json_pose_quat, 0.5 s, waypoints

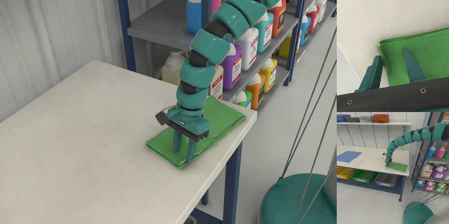R 672 188 31, 18 11 -98, 56 -83 0, 38. Camera 831 920 769, -13 -77 -62, -98 21 -5
{"arm": {"position": [0.672, 0.188, 0.031], "rotation": [0.028, -0.952, -0.289, -0.101], "gripper": 0.038}}

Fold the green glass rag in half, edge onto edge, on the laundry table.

{"arm": {"position": [0.643, 0.156, 0.114], "rotation": [0.016, -0.955, -0.290, -0.056], "gripper": 0.078}}
